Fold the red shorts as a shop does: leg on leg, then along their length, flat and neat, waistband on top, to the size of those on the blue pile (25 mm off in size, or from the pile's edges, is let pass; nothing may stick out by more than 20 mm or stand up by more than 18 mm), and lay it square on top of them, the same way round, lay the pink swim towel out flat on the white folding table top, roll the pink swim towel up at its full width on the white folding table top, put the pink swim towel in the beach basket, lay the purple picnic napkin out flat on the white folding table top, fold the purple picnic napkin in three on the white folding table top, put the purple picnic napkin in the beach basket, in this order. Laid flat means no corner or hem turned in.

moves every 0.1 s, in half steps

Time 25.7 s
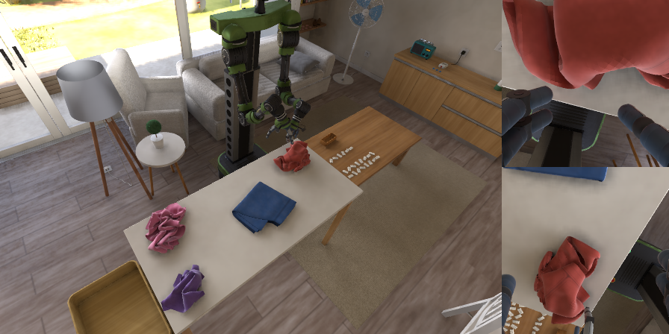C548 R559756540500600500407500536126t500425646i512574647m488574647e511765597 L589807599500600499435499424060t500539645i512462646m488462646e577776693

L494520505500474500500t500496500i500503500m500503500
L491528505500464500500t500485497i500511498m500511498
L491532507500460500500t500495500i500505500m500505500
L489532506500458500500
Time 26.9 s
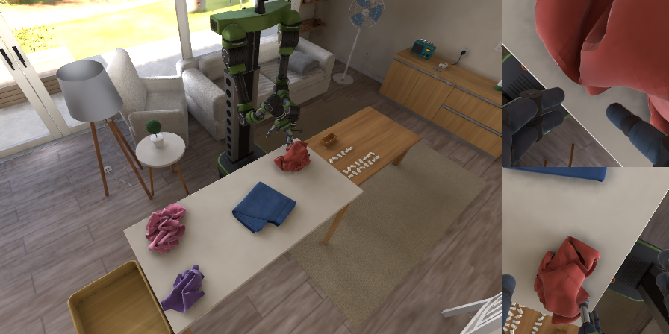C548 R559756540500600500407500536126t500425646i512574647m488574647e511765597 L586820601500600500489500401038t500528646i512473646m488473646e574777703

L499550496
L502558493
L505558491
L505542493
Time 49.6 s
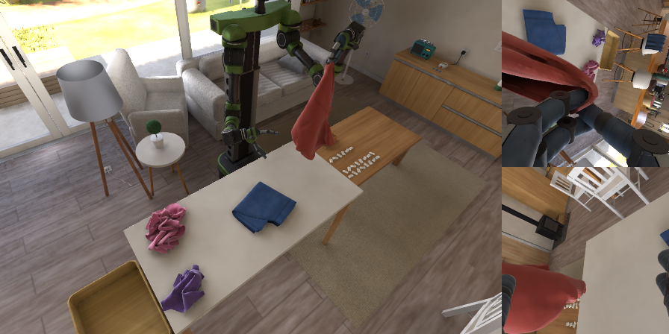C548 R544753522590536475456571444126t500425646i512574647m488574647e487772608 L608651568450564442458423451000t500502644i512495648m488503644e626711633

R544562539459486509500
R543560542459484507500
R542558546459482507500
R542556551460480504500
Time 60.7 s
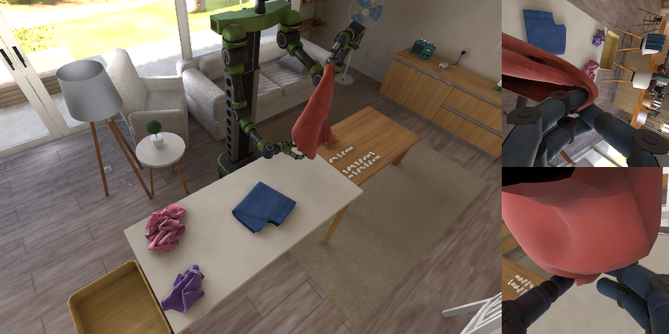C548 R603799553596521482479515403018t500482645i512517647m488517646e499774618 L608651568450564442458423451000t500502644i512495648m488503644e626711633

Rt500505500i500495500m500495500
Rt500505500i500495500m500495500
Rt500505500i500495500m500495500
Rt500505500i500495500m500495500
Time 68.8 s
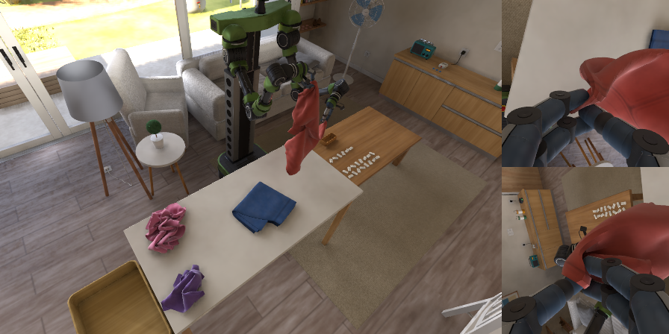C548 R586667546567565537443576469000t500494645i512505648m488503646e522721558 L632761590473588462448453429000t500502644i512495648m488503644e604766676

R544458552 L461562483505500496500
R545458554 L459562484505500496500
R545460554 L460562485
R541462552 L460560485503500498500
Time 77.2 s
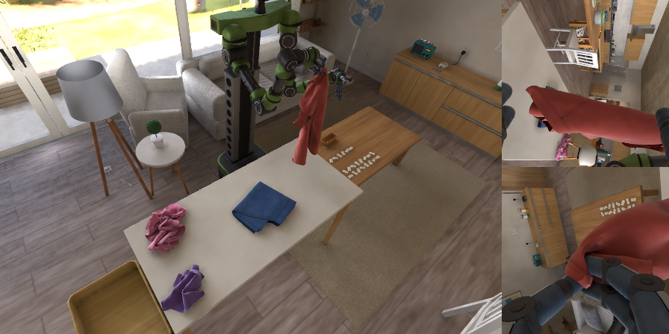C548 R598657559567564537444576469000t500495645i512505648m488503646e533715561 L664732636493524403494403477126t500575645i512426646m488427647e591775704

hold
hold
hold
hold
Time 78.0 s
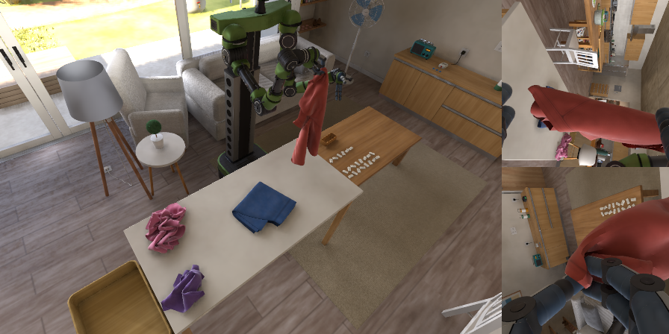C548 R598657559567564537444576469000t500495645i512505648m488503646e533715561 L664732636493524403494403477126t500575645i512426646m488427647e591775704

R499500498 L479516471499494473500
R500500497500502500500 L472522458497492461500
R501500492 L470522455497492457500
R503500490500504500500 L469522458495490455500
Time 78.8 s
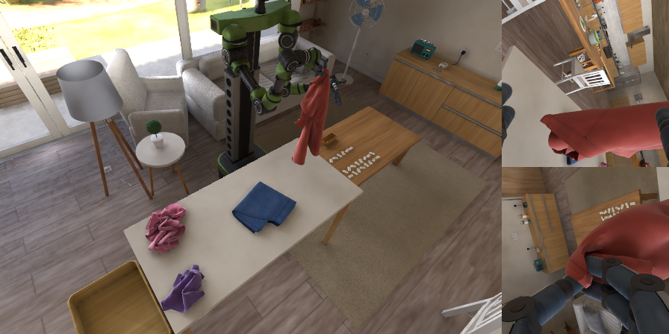C548 R599656555568565534442576471000t500495645i512505648m488503646e533714561 L656737624511520403456413478126t500575645i512426646m488427647e580776704

R510500474500510497500 L457510468494492454500
R509498473500512500500 L456506471492494455500
R510498471500512500500 L453504473492494455500
R510500471500512500500 L452502474490496455500
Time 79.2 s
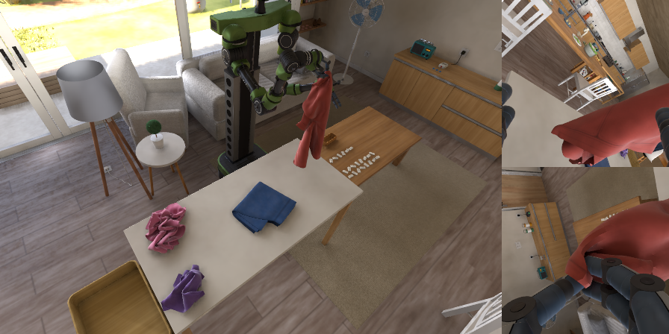C548 R601656551570564530441577475000t500495645i512505648m488503646e533714560 L649738619519512403436426478126t500575645i512426646m488427647e574777706

R512500470500512500500 L450500476490496455500
R512500470500512500500 L447498478490496455500
R514500469499512498500 L447496481488494456500
R515500470499514498500 L442494485487496454500
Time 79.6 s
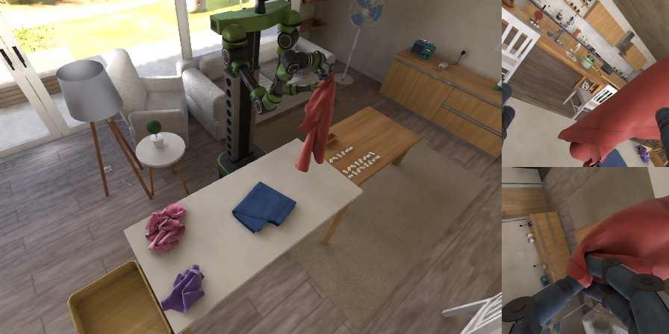C548 R604657545572564525439576479000t500495645i512505648m488503646e533713560 L641738614524501403420443480126t500575645i512426646m488427647e568777708

R513500472499514498500 L439492487487496454500
R513498472500514500500 L437490491487498454500
R513498472500512500500 L435490492485498456500
R512498473500512500500 L434488494484498457500
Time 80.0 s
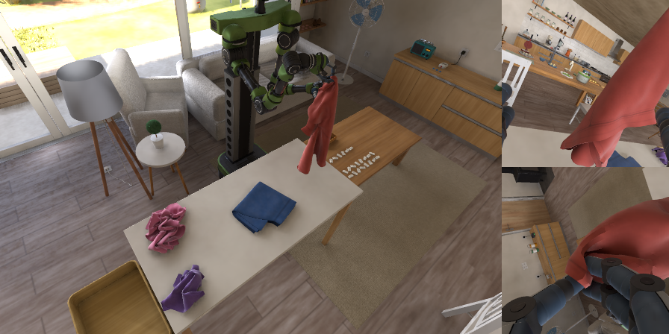C548 R606656540574564520438576483000t500495645i512506648m488503646e534712560 L632736612525487404409464481126t500575645i512426646m488427647e563776712

R512500473500510500500 L431488496482498455500
R511500476500510500500 L429488500482498455500
R510500477499510498500 L428486503482498455500
R508500481499510498500 L425484505481500456500
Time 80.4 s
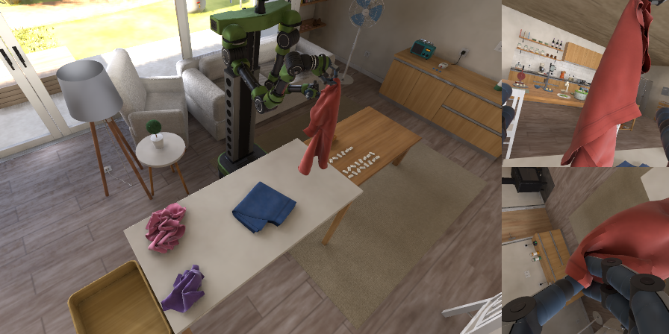C548 R609656535575565516437576487000t500495645i512506648m488503646e534711560 L620733612521473406403486482126t500575645i512426646m488427647e558775717

R508500484499508498500 L425484508480500455500
R507500487500508500500 L422486514478500456500
R506500488 L420486515478500456500
L418486519477502457500
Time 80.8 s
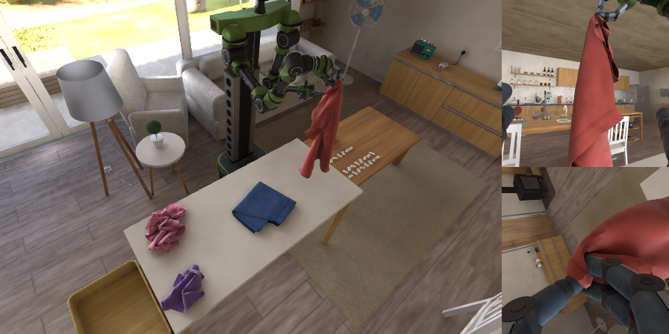C548 R610657532575565513436576489000t500495645i512506648m488503646e534710560 L608730613513458410402508482126t500575645i512426646m488427647e554773722

R502498496 L422486521478502459500
R500498500499502498500 L444490516484502470500
L467496510
hold
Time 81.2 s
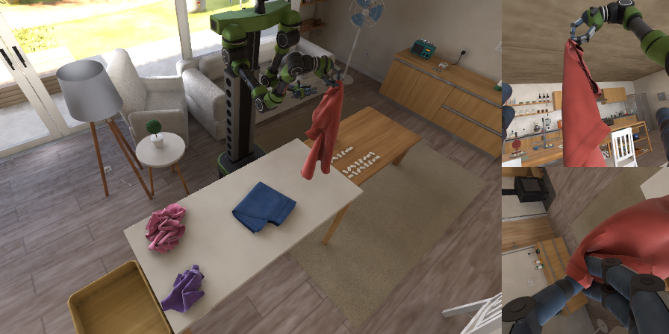C548 R610656531576564512436576489000t500495645i512506648m488503646e535710560 L598728616504447415405524481126t500575645i512426646m488427647e552772727

hold
hold
hold
R497500502502500499500
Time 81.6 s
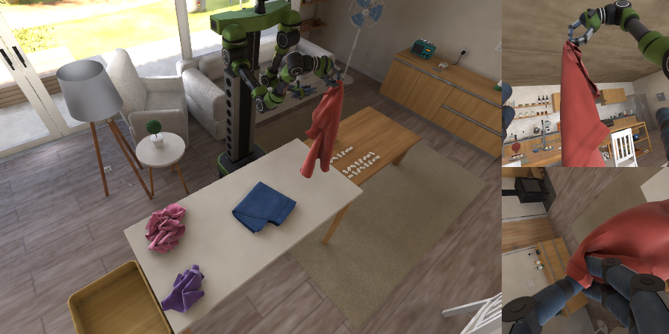C548 R611656531576564511437577489000t500495645i512506648m488503646e535710560 L597728616503447415405525481126t500575645i512426646m488427647e552772727

hold
hold
hold
hold
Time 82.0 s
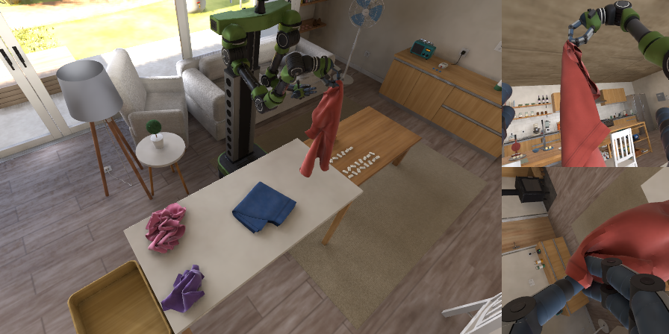C548 R610656531576564512437577490000t500495645i512506648m488503646e534710560 L597728616503447415405525481126t500575645i512426646m488427647e552772727

hold
hold
hold
hold
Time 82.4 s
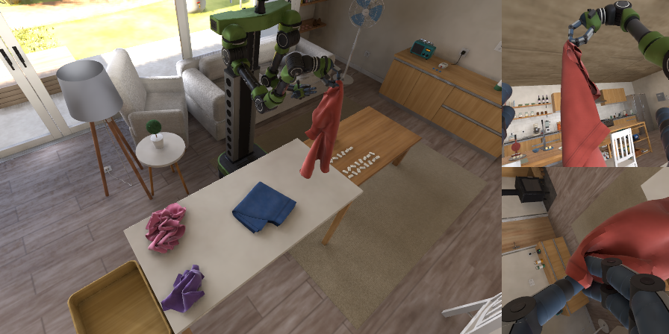C548 R610656531576564512437577490000t500495645i512506648m488503646e534710560 L597728616503447415405525481126t500575645i512426646m488427647e552772727

hold
hold
hold
hold
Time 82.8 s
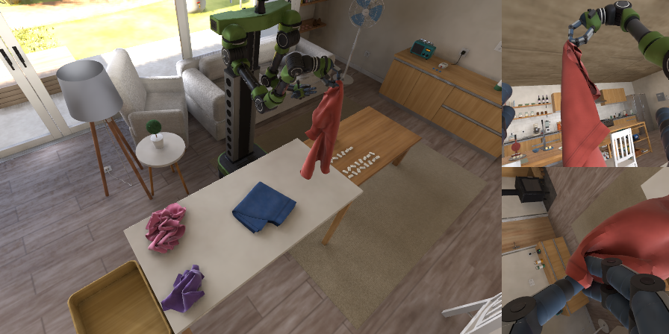C548 R610656531576564512437577490000t500495645i512506648m488503646e534710560 L597728616503447415405525481126t500575645i512426646m488427647e552772727

hold
hold
hold
hold
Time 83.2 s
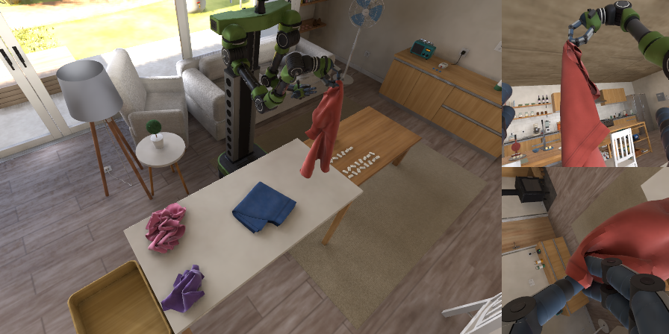C548 R610656531576564512437577490000t500495645i512506648m488503646e534710560 L597728616503447415405525481126t500575645i512426646m488427647e552772727

hold
hold
hold
R499498508490504500500 L494514492506498498500
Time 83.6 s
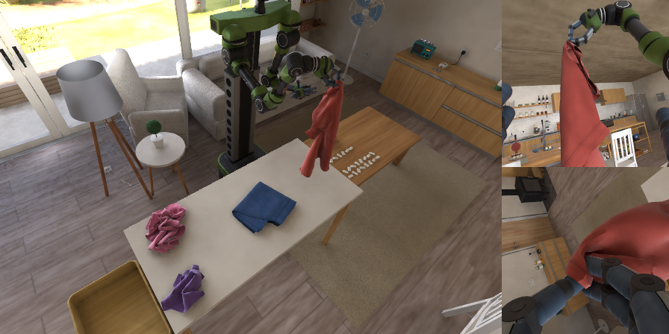C548 R610656531576564512437577490000t500495645i512506648m488503646e534710560 L597728616503447415405525481126t500575645i512426646m488427647e552772727

R503498513483508501500 L490528480512496496500
R504498518474512500500 L485540471518496494500
R503500520472514500500 L486544470519496492500
R503500520470514501500 L486546470521496491500
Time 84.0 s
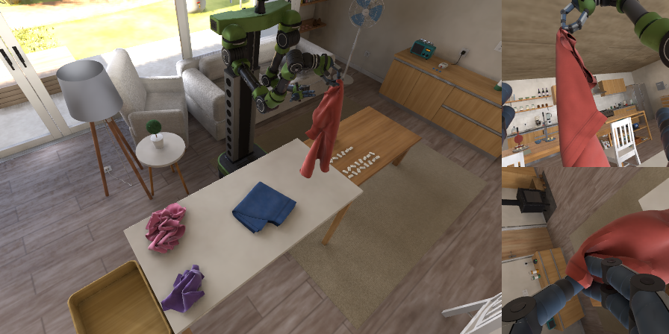C548 R611656533576565501436575485000t500495645i512506648m488503646e536712562 L596733611503453412406529481126t500575645i512426646m488427647e554772728

R505500519470514501500 L488546471520494490500
R504500518470514501500 L486546473520494490500
R504500518472514500500 L487544474517494489500
R503500520472514500500 L486544476517494489500
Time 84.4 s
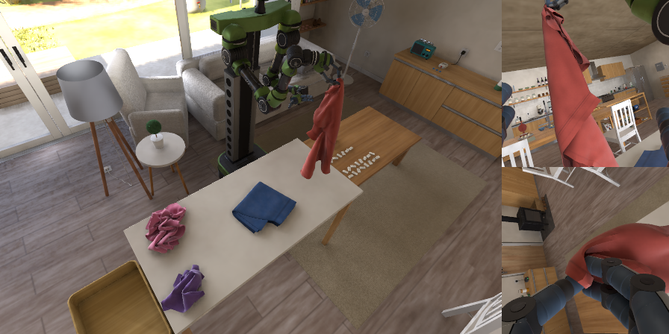C548 R612657535575564484434572477000t500495645i512505648m488503646e540715565 L594740606504463407409536482126t500575645i512426646m488427647e555772729

R503498520473514501500 L486542476517494489500
R505498519477518503500 L485540478519494488500
R505500516482524506500 L487540480516494488500
R505500516488530507500 L488538481516494488500
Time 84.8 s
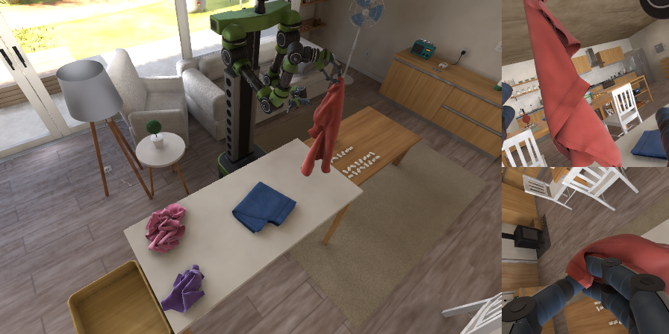C548 R613656537572562469431567475000t500495645i512505648m488503646e544717570 L592747602505471404412544482126t500575645i512426646m488427647e557772730

R504500515491532507500 L488538481514494486500
R506500513491532507500 L489536483514494486500
R506500513491532507500 L489534483512494486500
R506500513491532507500 L489532486512494486500
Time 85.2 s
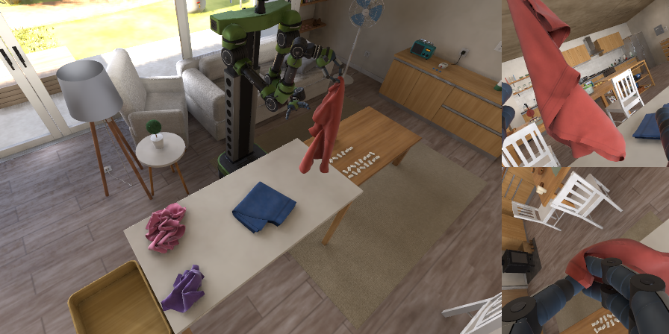C548 R614657538562563454424563484000t500495645i512505648m488503646e551717576 L590753599507478403416552483126t500575645i512426646m488427647e559772731

R504498515491534507500 L489532486510494484500
R504498515491534507500 L489530486510492484500
R504498515491534507500 L489528486510492484500
R504500515492532509500 L489526489509494485500
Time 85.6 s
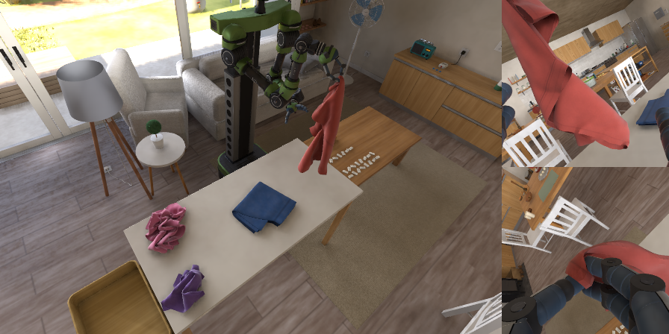C548 R615656540550563440420559496000t500495645i512505648m488503646e558717584 L589758596509483402422560483126t500575645i512426646m488427647e561772732

R506500513492532509500 L489524489508494484500
R506500513491532507500 L489524489506494482500
R506500513491532507500 L489520489506494482500
R506500513491534507500 L488520491505494483500
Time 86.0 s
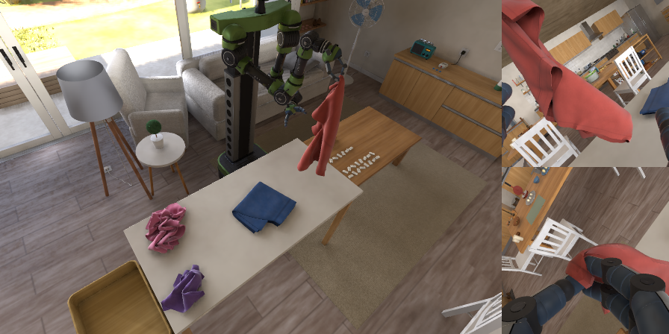C548 R616656541535562430417556508000t500495645i512505648m488503646e563716592 L587762594511486402428567483126t500575645i512426646m488427647e563772732

R506500513491534507500 L488516491505494483500
R506500513491532507500 L488516491504494482500
R504498512491532507500t500531479 L488512491502494483500
R504500512491532507500 L487512493501496482500
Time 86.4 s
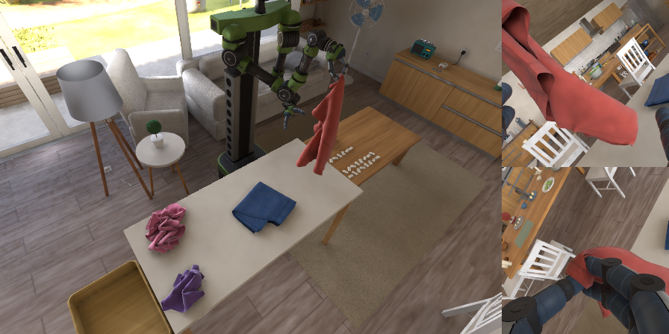C548 R617657543521561423417553519000t500495645i512505648m488503646e568716600 L586764593513487402434573482126t500575645i512426646m488427647e565772733

R503500510491532507500 L487510493502496483500
R502500509 L489506496500498487500
R499498506495512504500
hold
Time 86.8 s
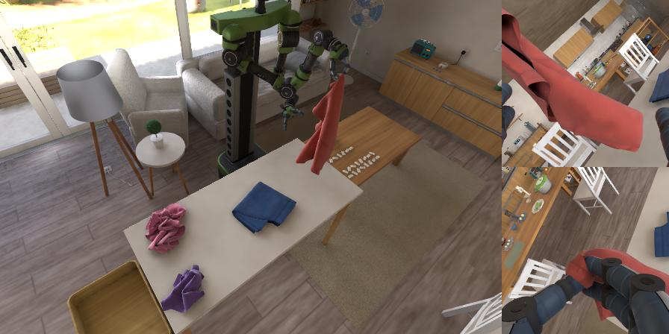C548 R618656544506558419419550530000t500495645i512505648m488503646e570715605 L585765592513486402442579481126t500575645i512426646m488427647e567772733

R496500501497502500500
hold
L497502500
hold
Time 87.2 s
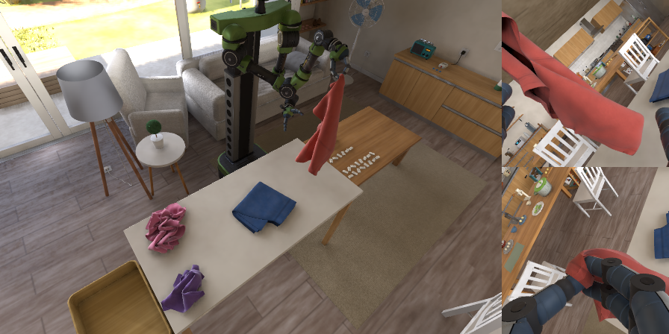C548 R618656544506557418419551530000t500495645i512505648m488503646e570715606 L584765592513486402442579481126t500575645i512426646m488427647e567772733

hold
hold
R494500502500500500500 L496502501
R493500501
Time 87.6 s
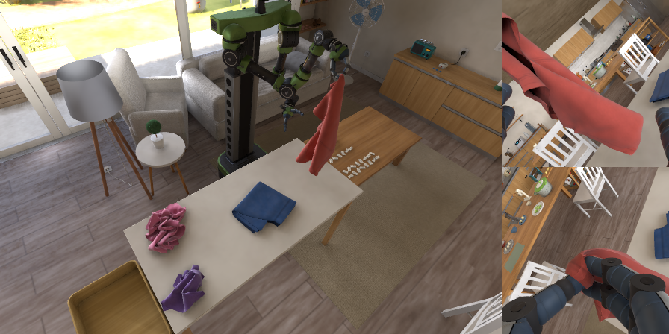C548 R618657544506557418419551530000t500495645i512505648m488503646e570715606 L584765591513486402442579481126t500575645i512426646m488427647e567772733

hold
hold
hold
hold
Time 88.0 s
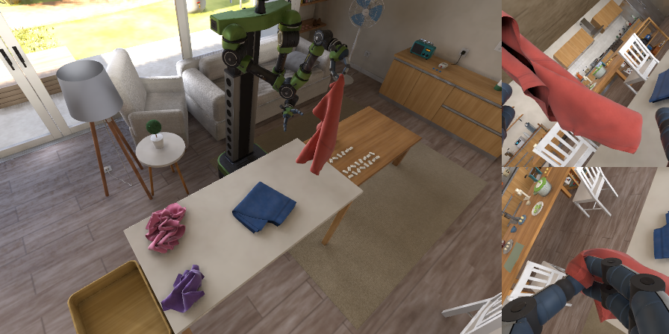C548 R618657544506557418419550530000t500495645i512505648m488503646e570715606 L584765591513486402442579481126t500575645i512426646m488427647e567772733

hold
hold
hold
hold
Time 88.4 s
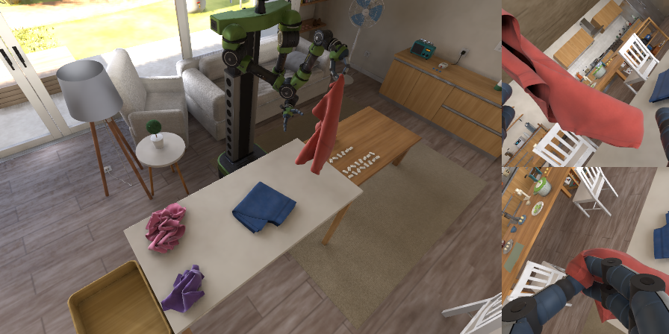C548 R618657544506557418419550530000t500495645i512505648m488503646e570715606 L584765591513486402442579481126t500575645i512426646m488427647e567772733

hold
hold
hold
hold
